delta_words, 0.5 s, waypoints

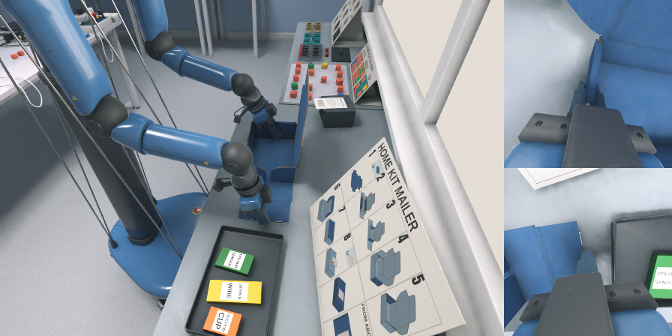R 3 660 514, 26 96 -4, -13 -1 -99, 0. L 64 653 898, 52 85 -7, -14 0 -99, 14. Base. Camera 675, -3 67 74, 100 4 0

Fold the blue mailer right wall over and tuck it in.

R right 4 up 28 away 16 tipaway 1 L right 2 down 15 away 3 tipright 1 close 5 B500500501
